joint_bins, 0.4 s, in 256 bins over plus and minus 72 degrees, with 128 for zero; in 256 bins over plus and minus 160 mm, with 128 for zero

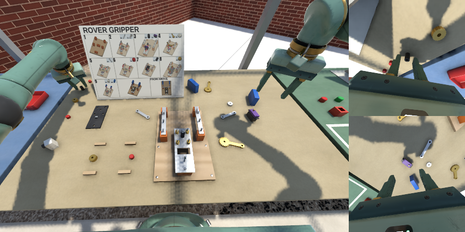R joints 113 61 -90 101 -125 122 28, 505 -338 153, 0 0 -100, 50 87 0, 65. L joints 86 33 -56 36 79 -90 -124, 712 464 28, 29 17 -94, -51 86 0, 32. Torso joints 244. Base. Camera 183 -2 431, 62 -1 -78, -2 -100 0

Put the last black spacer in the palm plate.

128 128 128 128 128 128 128 150 127 127 128 126 127 129 127 74 128 128 128 128
